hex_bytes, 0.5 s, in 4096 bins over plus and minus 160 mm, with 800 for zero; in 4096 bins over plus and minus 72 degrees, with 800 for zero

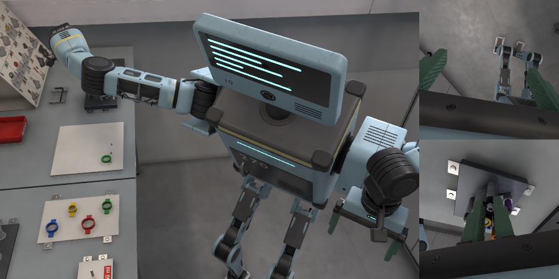R -450 862 1285, 20 98 4, -62 10 78, 13. L 340 707 484, 0 100 0, -85 0 53, 110. Base. Camera 951, 2 66 75, 100 -3 0

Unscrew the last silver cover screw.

7E382A8038017F7E08E0D800800800800800800000800800800
